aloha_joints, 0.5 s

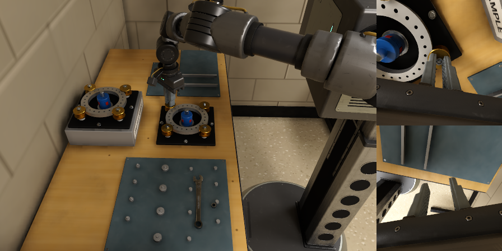R joints 115 59 -121 126 -75 5 -55, 410 -382 159, 0 0 -100, 50 -87 0, 36. L joints 93 -22 -124 54 -62 22 -143, 545 -89 55, 0 0 -100, 73 -68 0, 12. Torso joints 745. Base. Camera 399 752 727, 7 -73 -68, -100 -10 0
[1.623, -0.380, -2.168, 0.941, -1.078, 0.386, -2.489, 0.11, 2.001, 1.023, -2.106, 2.207, -1.308, 0.084, -0.956, 0.32, 0.745, 0.000, 0.000, 0.000]

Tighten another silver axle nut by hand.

[1.626, -0.381, -2.168, 0.939, -1.079, 0.390, -2.490, 0.25, 2.001, 1.023, -2.106, 2.206, -1.307, 0.083, -0.956, 0.32, 0.745, 0.000, 0.000, 0.000]
